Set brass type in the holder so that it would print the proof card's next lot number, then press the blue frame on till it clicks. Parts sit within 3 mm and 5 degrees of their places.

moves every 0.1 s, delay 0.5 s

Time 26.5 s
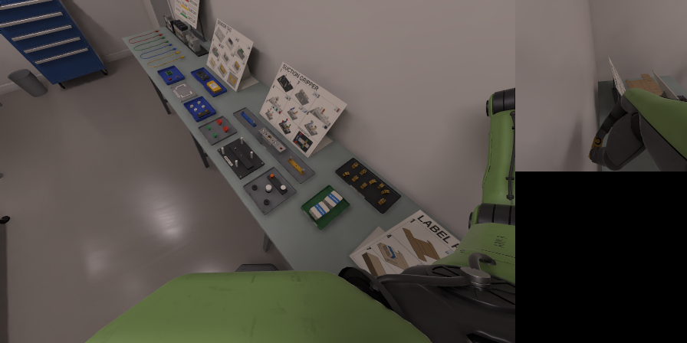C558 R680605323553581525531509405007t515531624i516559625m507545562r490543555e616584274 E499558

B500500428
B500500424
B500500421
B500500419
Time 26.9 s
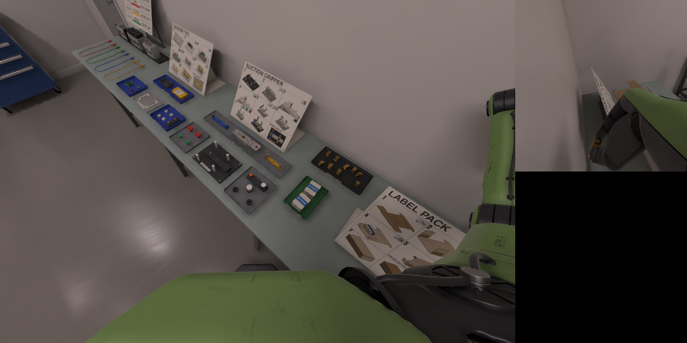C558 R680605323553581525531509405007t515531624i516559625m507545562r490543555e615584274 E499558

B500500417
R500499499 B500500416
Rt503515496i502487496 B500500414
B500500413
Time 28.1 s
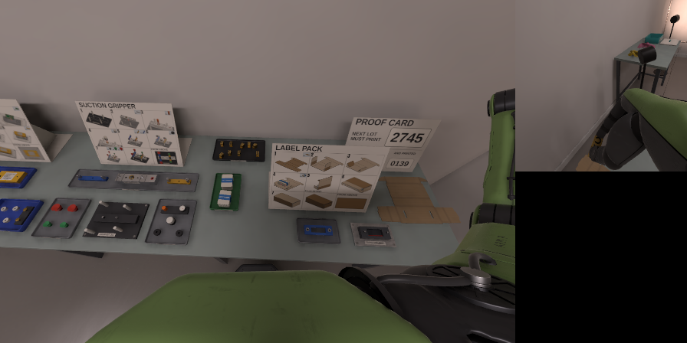C558 R680605323553581525531509405006t516532624i515560626m507545562r490543555e615584275 E499558

R498499500500500500500 B500500418
B500500420
B501500422
B501500425
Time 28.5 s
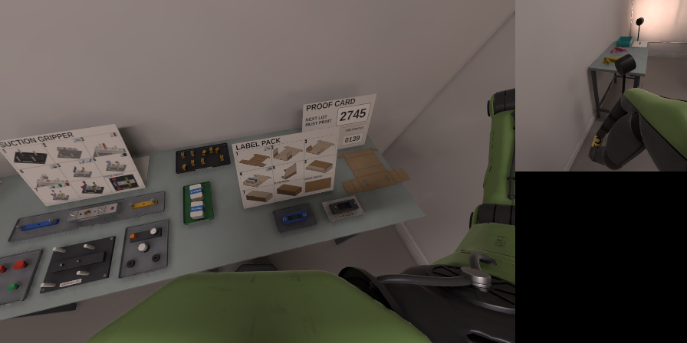C558 R680605323553581525531509405006t516532624i515560626m507545562r490543555e615584275 E499558

B500501428
B500500432
B500500435
B500500439
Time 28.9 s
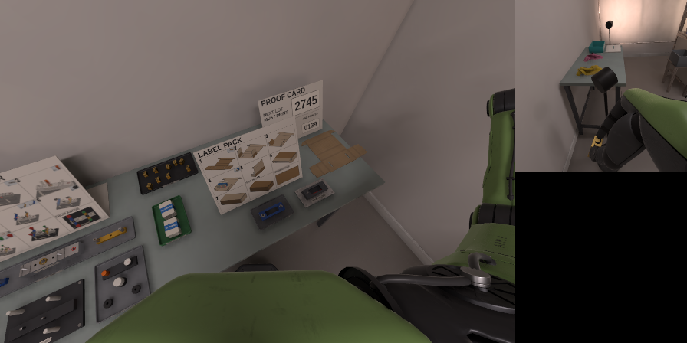C558 R680605323553581525531509405006t516532624i515560626m507545562r490543555e616584272 E499558

B500500443
B500500448
R499500501 B500500452
B500500456
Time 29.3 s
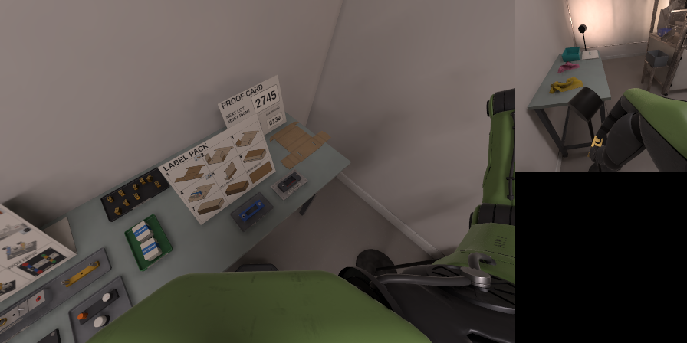C558 R680605323553581525531509405006t516532624i515560626m507545562r490543555e615584274 E499558

B500500461
R499499500 B500500466
Rt500513496 B500501471
R498499501 B500501476
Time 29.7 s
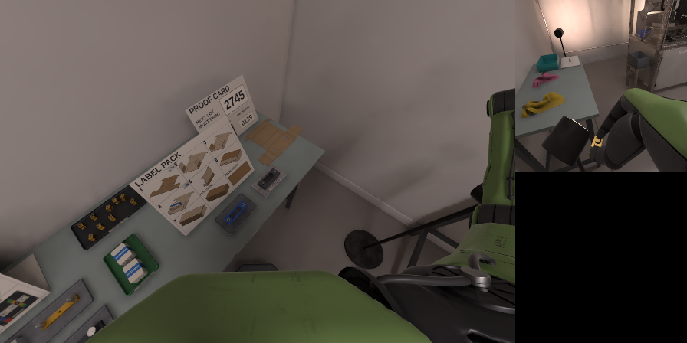C558 R680605323553581525531509405006t516532624i515560626m507545562r490543555e616584274 E499558

B500501481
B500501486
B500501492
B499501497
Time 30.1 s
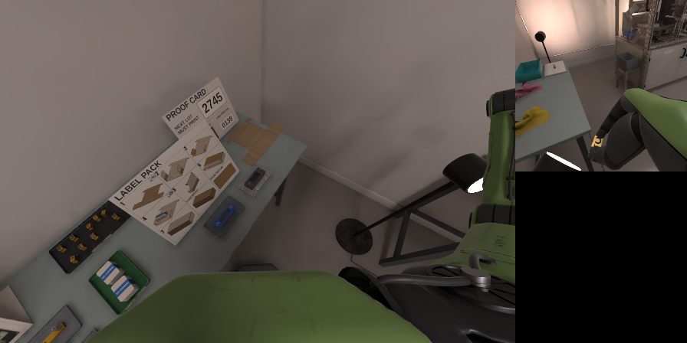C558 R680605323553581525531509405006t516532624i515560626m507545562r490543555e616584273 E499558

B490501500
B474501500
B460500503
R500497492501500500500 B453500506
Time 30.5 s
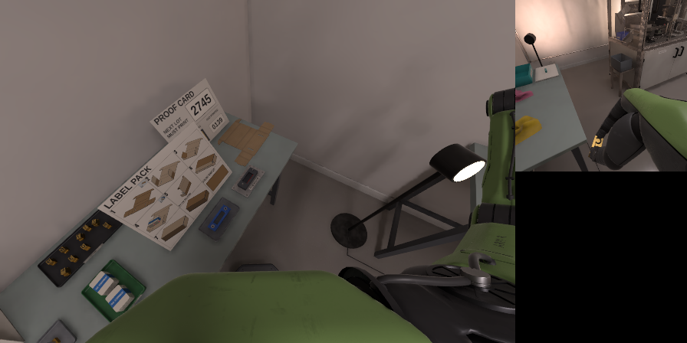C558 R680605323553581525531509405006t515532624i515560626m507545562r490543555e616584272 E499558

B456500505
B466500504
B483500504
B496500506
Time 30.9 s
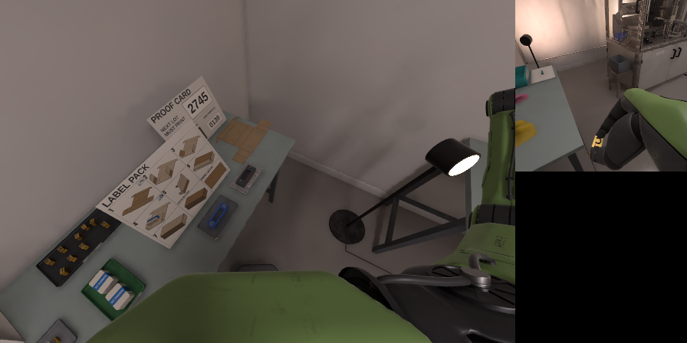C559 R680606323553581525531508405006t515532624i515560626m507545562r490543555e616584269 E499558

B501500511
B501500518
B500500528
R498497497 B500500537
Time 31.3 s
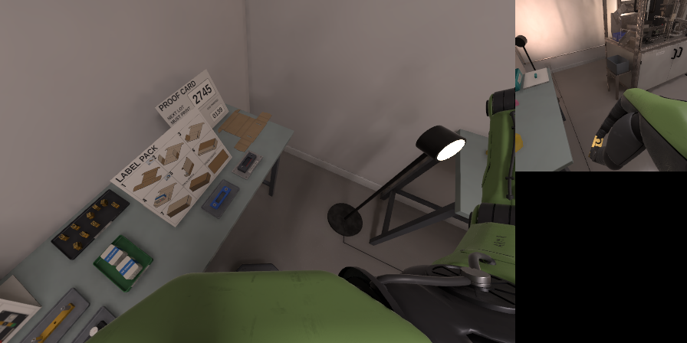C558 R680605324553581526531510405006t515532624i515560626m507545562r490543555e617584275 E499558

B500500547
B500500555
B500500562
R498500501 B500500568
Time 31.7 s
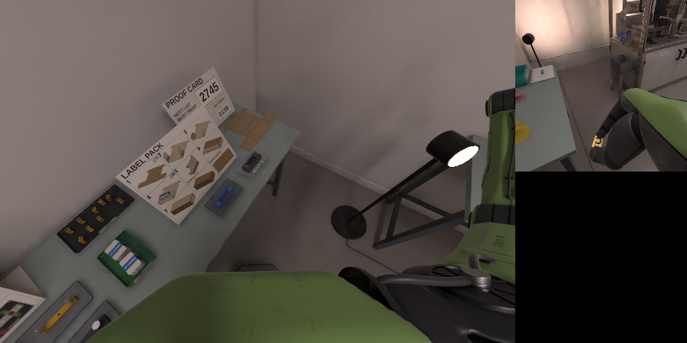C558 R680605324553581525531509405006t515532624i515560626m507545562r490543555e616584272 E499558

R498499499500499500500 B500500573
B499500577
B499500580
R499499501 B500500582
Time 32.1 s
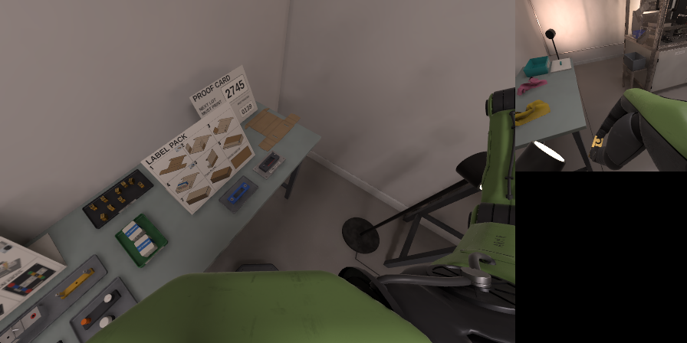C558 R679605324553581525531509405006t515532624i515560626m507545562r490543555e616584271 E499558

B500500583
B499500582
B499500581
B500500579
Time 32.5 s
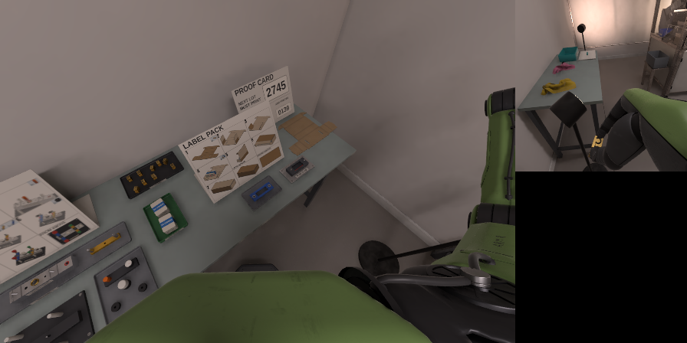C558 R679605324553581526532509406006t515532624i515560626m507545562r490543555e618584269 E499558

B500500575
R500500500 B500500570
B500500564
B500500557
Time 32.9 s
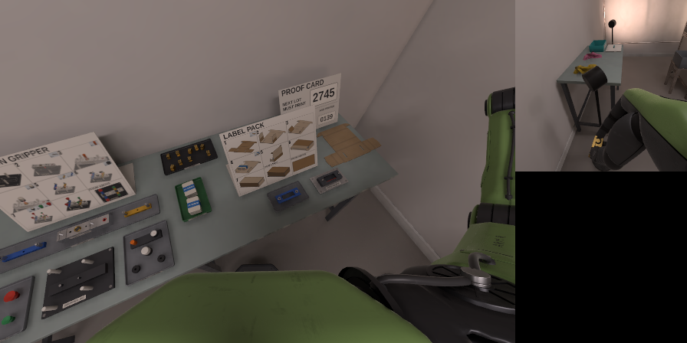C558 R679605324553581526532509406006t515532624i515560626m507545562r490543555e618584268 E499558

B499500550
R500499499 B499500542
B500500534
R501499499 B500500524
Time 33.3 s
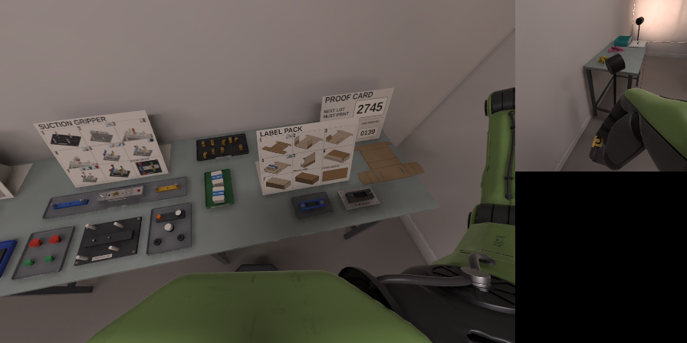C558 R679605324553581526532509406006t515532624i515560626m507545562r490543555e617584269 E499558

B500500515
R501500498500501500500
hold
R500499499
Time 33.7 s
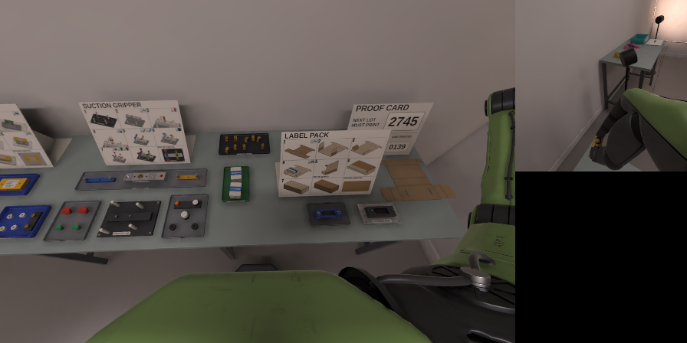C558 R679605324553581526532509406006t515532624i515560626m507545562r490543555e616584272 E499558

hold
hold
R499501500
R496509500500501501500
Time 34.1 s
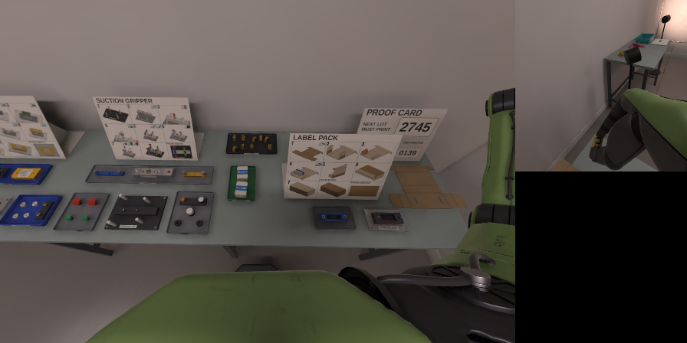C558 R680605323553581525531509405006t515532624i515560626m507545562r490543555e616584272 E499558

R492520500499502502500
R487531500499503503500
R483539500499504504500
R480544499498505504500
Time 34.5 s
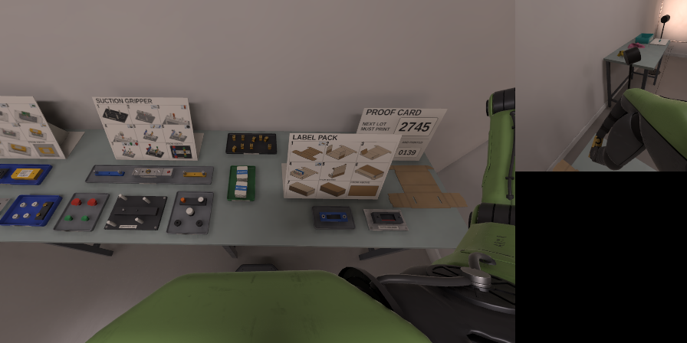C558 R680605323553581525531509405006t515532624i515560626m507545562r490543555e616584272 E499558

R478546498498505505500
R477545497498505505500
R476544495498506505500
R474542495498506504500
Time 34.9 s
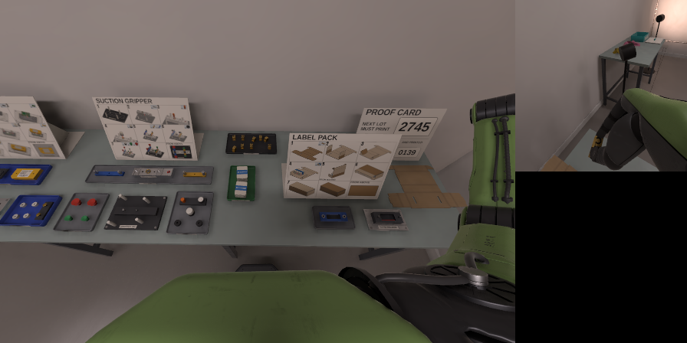C558 R676615324551583522527509404006t515532624i515560626m507545562r490543555e614587272 E499558

R472541494497505504500
R471540493497505505500
R470539493497505505500
R468538492497505504500
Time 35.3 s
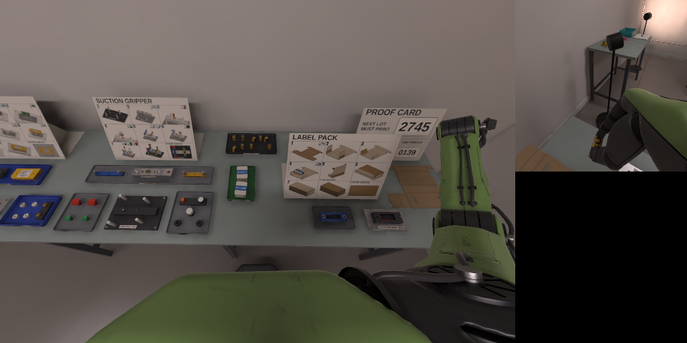C558 R665637322546587515518507402006t515532624i515560626m507545562r490543555e607597274 E499558

R466537492497505504500
R465534492496505505500
R466532492496505505500
R471527493497504504500
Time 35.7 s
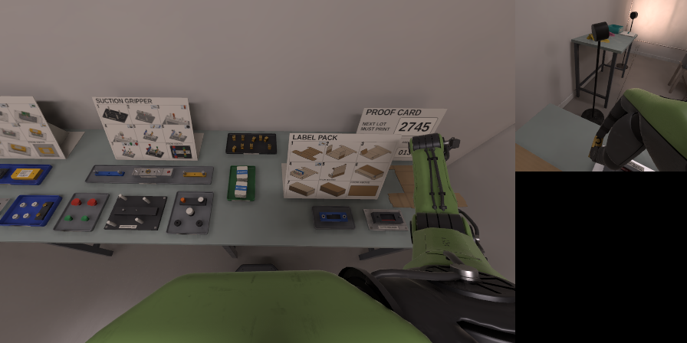C558 R654653319542590509511504401006t515532624i515560626m507545562r490543555e602603274 E499558

R477522495498503503500
R487517498
R495514500501501501500i503484494
R499508500
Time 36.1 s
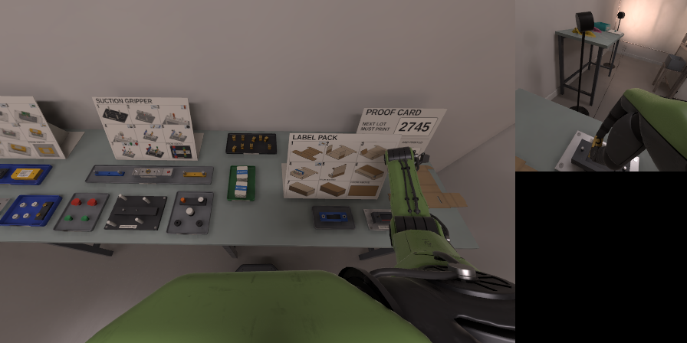C558 R638670314536593500502499400006t515532624i515560626m507545562r490543555e592611275 E499558

hold
hold
hold
R500500500
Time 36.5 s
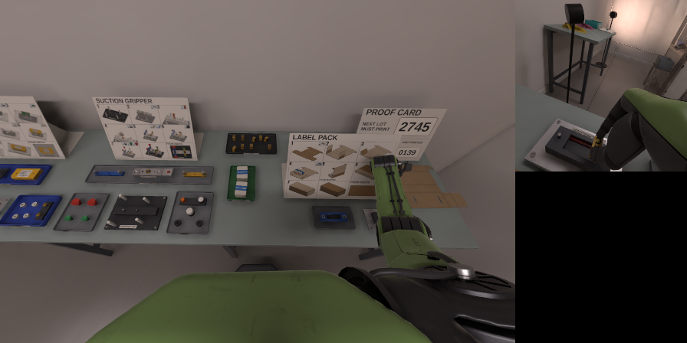C558 R632677313533594497500497400006t515532624i515560626m507545562r490543555e588613276 E499558

R501501499500501500500
R501501499500501499500t502514496i502486495
R500501498500502499500
R500501497500501499500
R500502498500501499500
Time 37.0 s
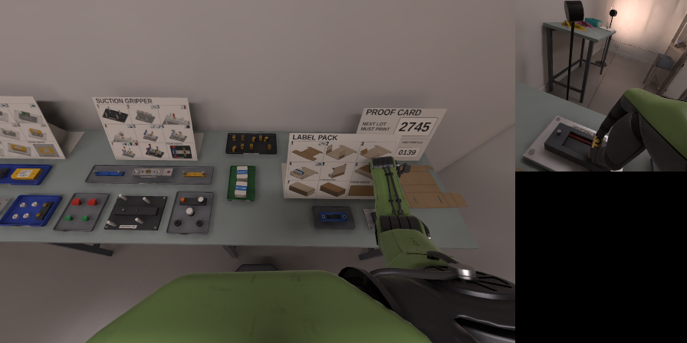C558 R632679313533594498499498400007t514531624i516559626m507545562r490543555e588613276 E499558

R500504498
R500505499501500500500
R500505500
R500505500
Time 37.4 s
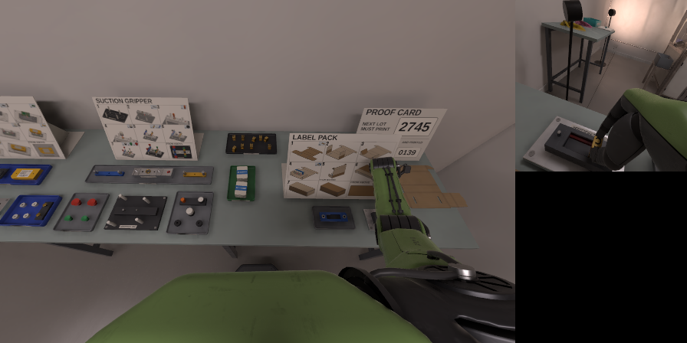C558 R632679312534594497498498400007t515531624i516559626m507545562r490543555e588613277 E499558

R500505500
R500506499
R500504500500500500500
hold
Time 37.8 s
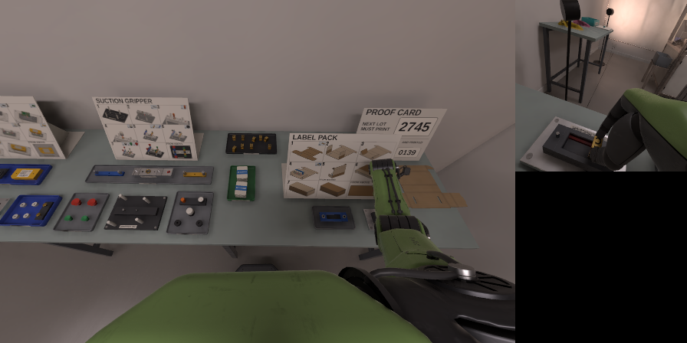C558 R632681311535594497497498400007t515531624i516559626m507545562r490543555e587614276 E499558

R499501500500500500500
hold
hold
R500500500t501507498i501493498
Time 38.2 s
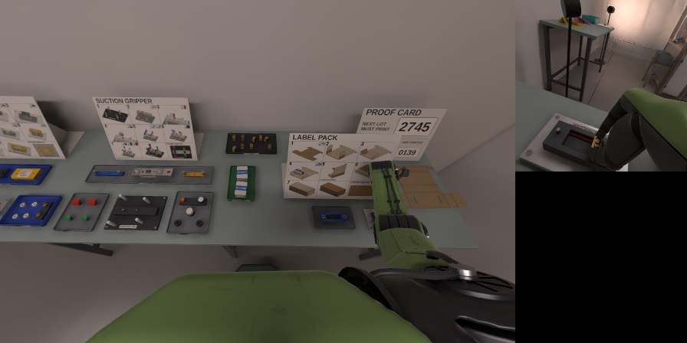C558 R632683311534594498497499400007t515531624i516559626m507545562r490543555e587613277 E499558

R500499500t500499500i500499500
Rt500499500i500501500
Rt500498500i500503500
Rt500497500i500504500
R500498500t500493500i499509500m500500502r500499503
R500490500500500498500t500495500m500497504r500499505
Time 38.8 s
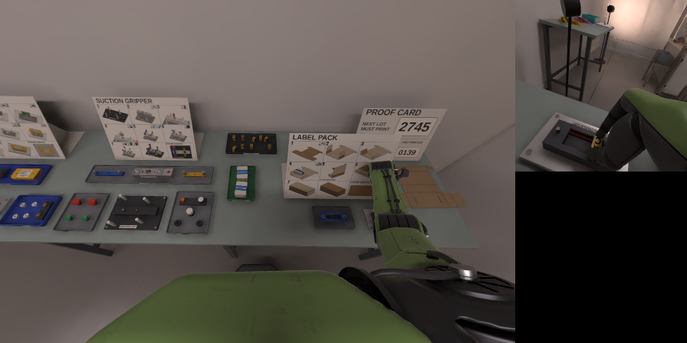C558 R632683311534594498497499400007t515530624i516560626m507545562r490543555e587613277 E499558

R501481502500499497500t500498500m500499506r500499505
R509472508502495498500m500500506r500499506
R518465515503490499500m500500506r500499505
R522462519504486500500m500500502r500499504
R523461521504484500500m500500502
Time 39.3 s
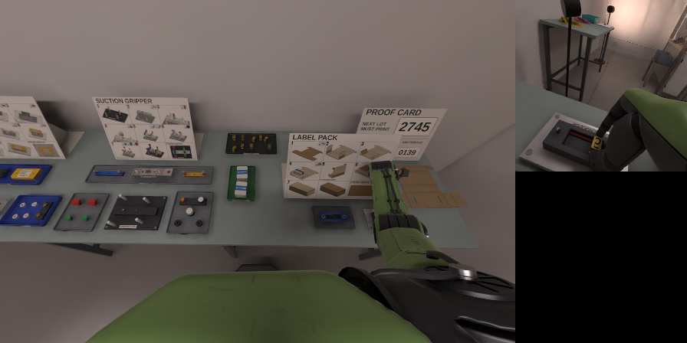C558 R632683311534594498497499400017t515524624i515567626m507545564r490542557e587614276 E499558

R523460520504484499500m500500502
R521459520504484498500
R519458519503483498500m500501502
R518457518502483497500
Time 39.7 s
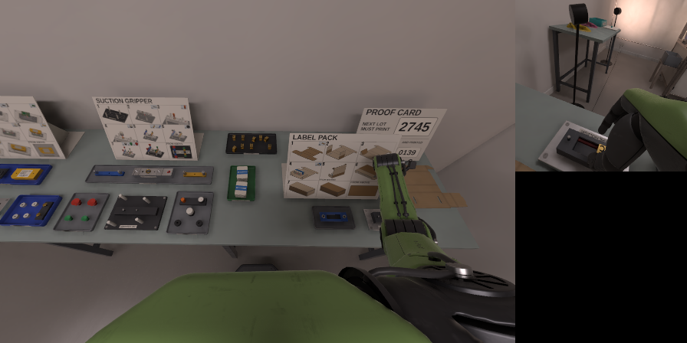C558 R636672315537593503504502400019t515523624i515571626m507543571r490541564e591613274 E499558

R517457517502483496500
R516457517502483496500
R514457516501483495500
R513456515500484495500
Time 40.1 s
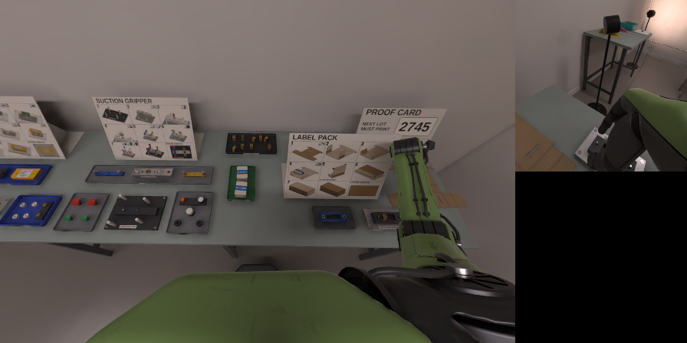C558 R646655325536592517528507404019t515523624i515571626m507543573r490541565e598608272 E499558

R511458513500485494500
R510462512500486494500
R507471509499489495500
R505480506500493497500
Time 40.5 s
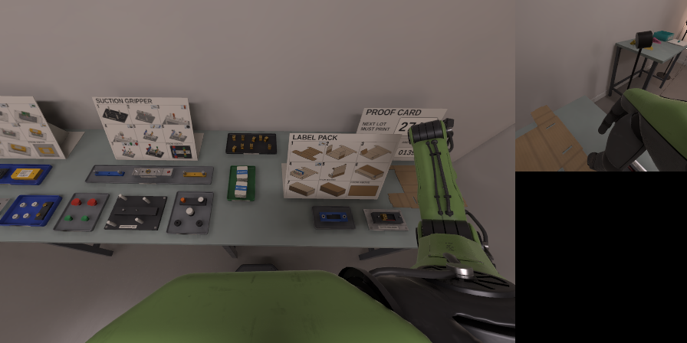C558 R653636333534590528551508414019t515523624i515571626m507544574r490541565e605602271 E499558

R502490503500497498500
R500497501500499499500
hold
R500500500
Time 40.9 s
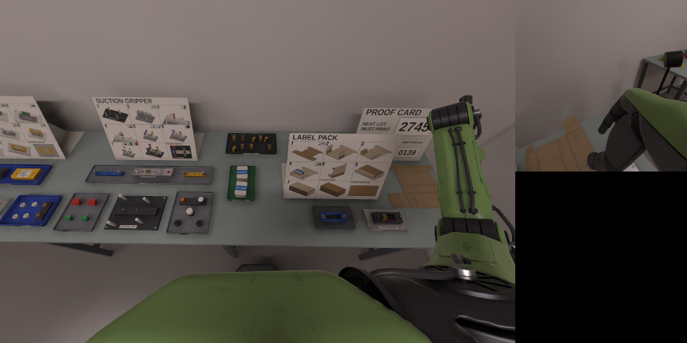C558 R658619339534587536570503428019t515523624i515571626m507544574r490541565e610596270 E499558

B500500501
B500500505
B500500513
B500500523
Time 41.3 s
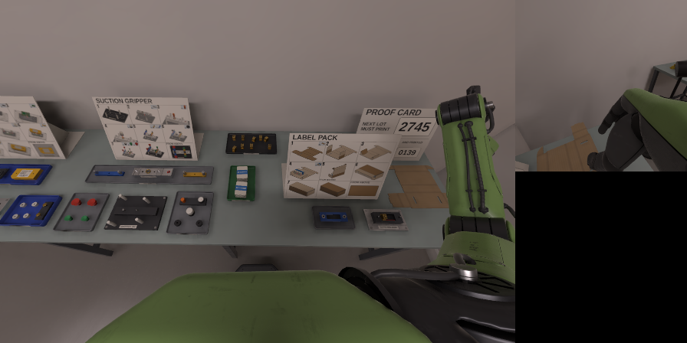C558 R659613341534586538574500433019t515523624i515571626m507544574r490541565e611594270 E499558

R498500501 B501500533
B501500541
B501500549
R499500501500500500500 B500500557
B500500564
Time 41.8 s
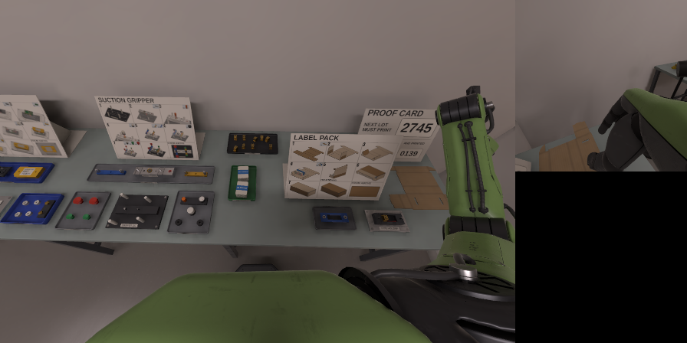C558 R659613341534586538574500433019t515523624i515571626m507544574r490541565e611594270 E499558

B501500570
B501500574
B501500578
R499499501 B501500581
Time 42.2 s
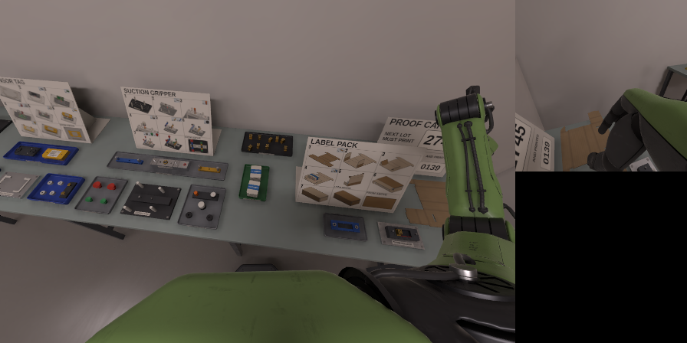C558 R659613341534586538574500433019t515523624i515571626m507544574r490541565e611594270 E499558

R499499500500499500500 B501500582
B501500583
B501500583
B501500581
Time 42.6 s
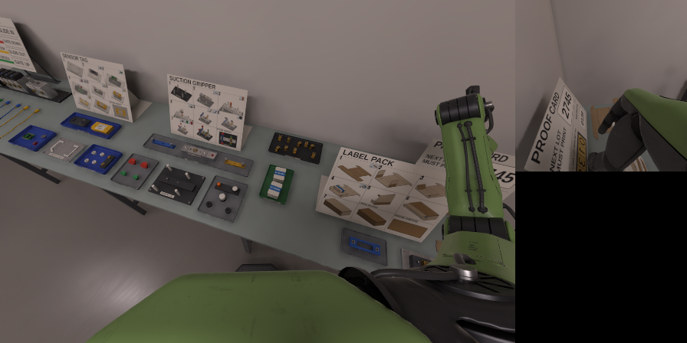C558 R659613341534586538574501433019t515523624i515571626m507544574r490541565e611594270 E499558

B501500577
B501500574
B501500569
B500500563
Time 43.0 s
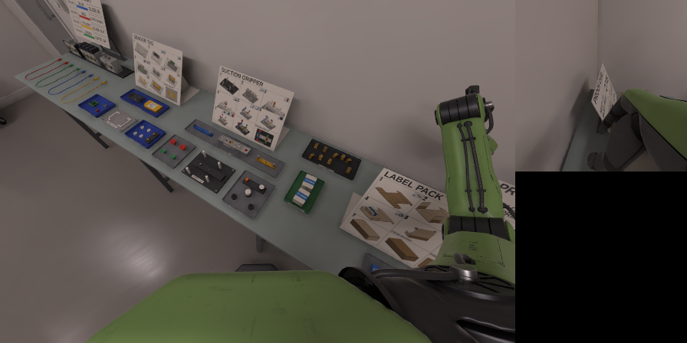C558 R659613341534586538575500434019t515523624i515571626m507544574r490541565e610594273 E499558

B500500556
B501500549
R500500499 B501500541
R500500500500500500500 B500500532
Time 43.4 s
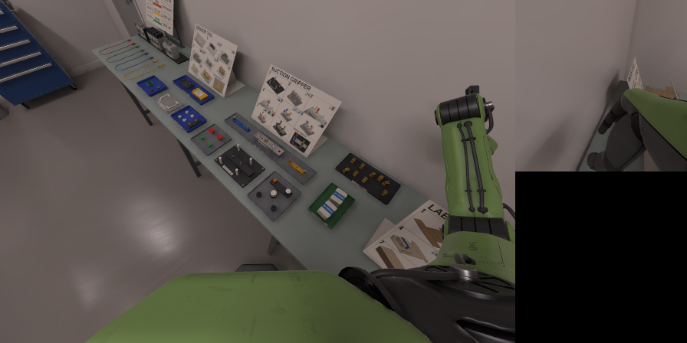C558 R659613341534586538575500434019t515523624i515571626m507544574r490541565e611594270 E499558

B500500522
R501499498 B500500512
R501499498500501500500
R501500499
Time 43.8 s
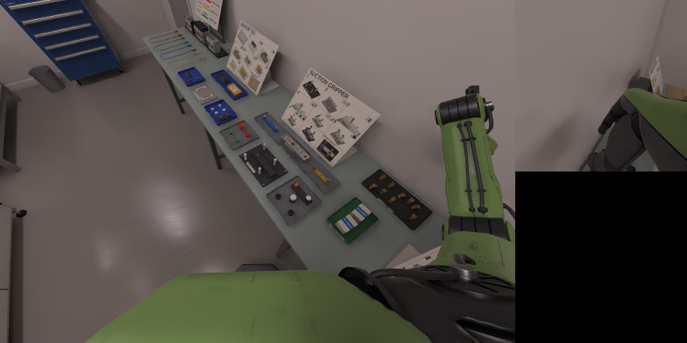C558 R659613341534586538575500434019t515523624i515571626m507544574r490541565e611594271 E499558

hold
hold
hold
R499508502499497500500
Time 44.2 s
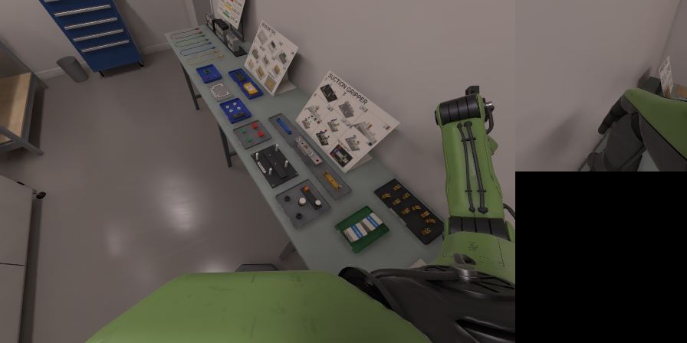C558 R659613341534586538575500434019t515523624i515571626m507544574r490541565e612594269 E499558

R498519504498494500500
R497531506497490500500
R496540507496487501500
R495546507496486501500
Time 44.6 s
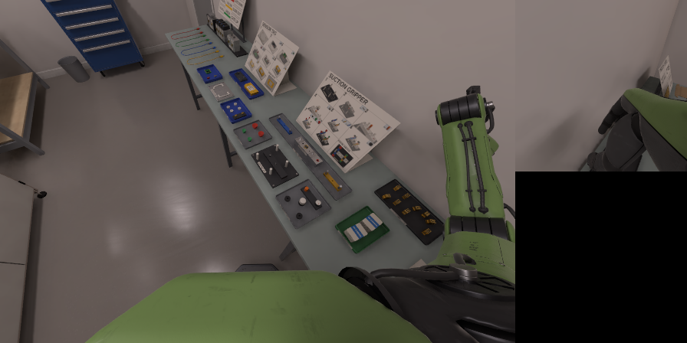C558 R659613340534586538574500433019t515523624i515571626m507544574r490541565e611594270 E499558

R494547505496485501500
R492547502496484501500
R491547500496484501500
R490548498496485501500
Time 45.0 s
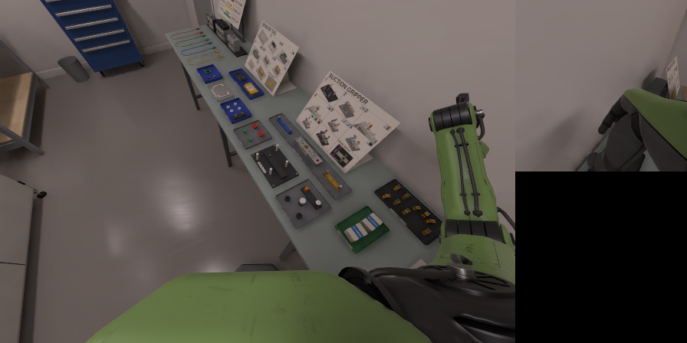C558 R658623342530588538581498442019t515523624i515571626m507544574r490541565e609599267 E499558

R489547496496485501500
R488547493496485501500
R487545491497485501500
R487542490497485501500
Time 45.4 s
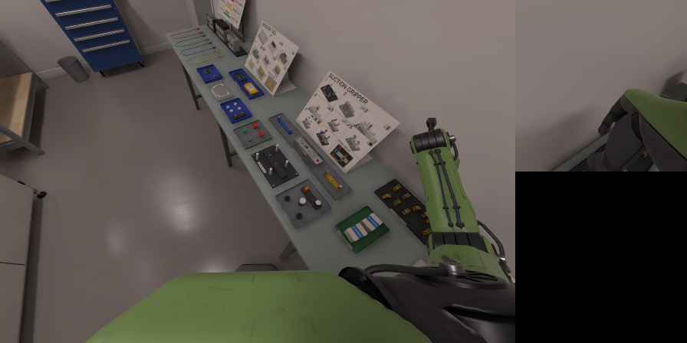C558 R655643344520590538592496461019t515523624i515571626m507544574r490541565e606605262 E499558

R488538490498487501500
R490529491498490501500
R492519493499493501500
R496509497
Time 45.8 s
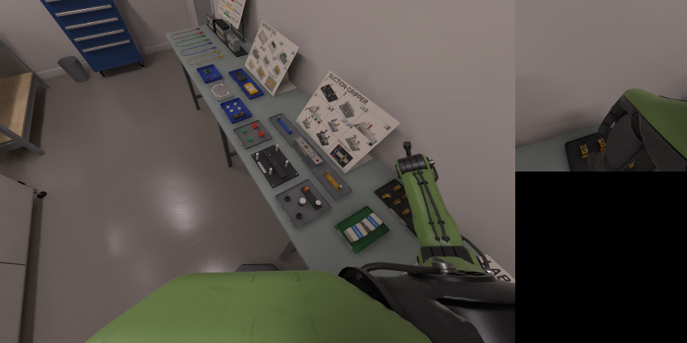C558 R651661342511593536598496481019t515523624i515571626m507544574r490541565e603609257 E499558

R498503499500499500500
hold
hold
R504507499499501501500
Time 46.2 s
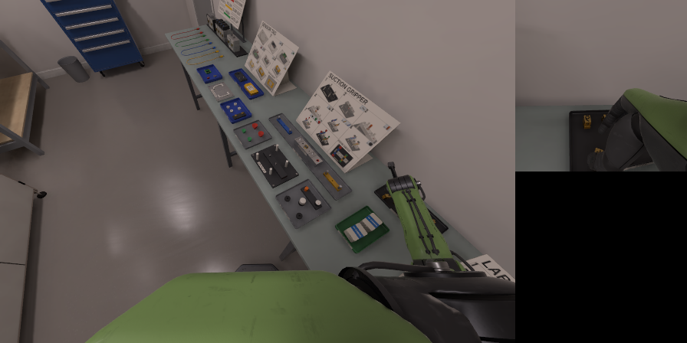C558 R646678337502594533600497501019t515523624i515571626m507544574r490541565e600614251 E499558

R508513498499502501500
R507515498499501502500
R504514499
R502508500
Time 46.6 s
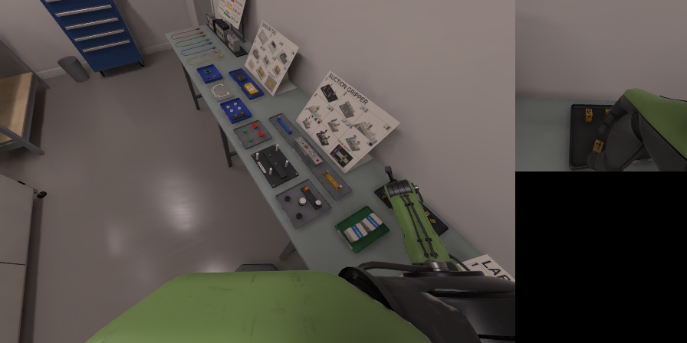C558 R645680337501594533600498503019t515523624i515571626m507544574r490541565e600614251 E499558

hold
hold
R500501499t500504500i500494500
R500502498t500505500i500493500
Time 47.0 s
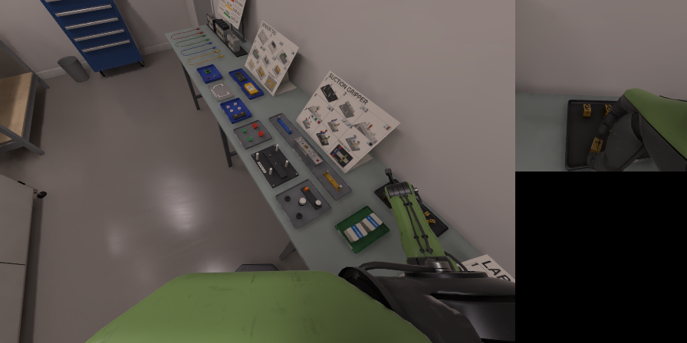C558 R647685336500595532600499502019t515523624i515571626m507544574r490541565e598615253 E499558

R499502499t500505500i500493500
Rt500505500i501493500
Rt500504500i501493500
Rt500504500
R500500500t500503499i501494498
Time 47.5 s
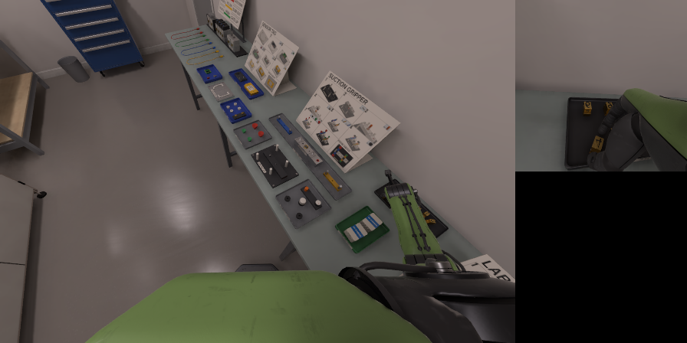C558 R648687336500595532600500502016t515525624i515567626m507544574r490541565e598615255 E499558

R500499500t500509497i501489496m500500497r500500498
R500490500500501499500t501515495i502485494r500500497
R500480500501502498500m500500497r500500497
R506469503502506497500t502516495i503486495m500500497r500500497
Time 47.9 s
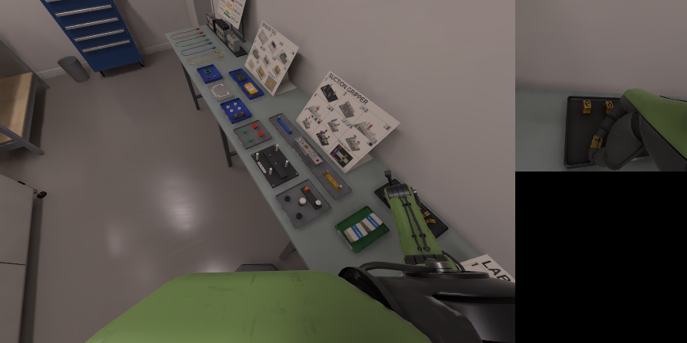C558 R647687336499595532600500502008t515530625i516561626m507544574r490541565e598615255 E499558

R513461507503510497500m500500497r500500497
R519457511503514498500i502485495m500500497
R522457512503516498500m500500497r500501497
R522456511504517499500
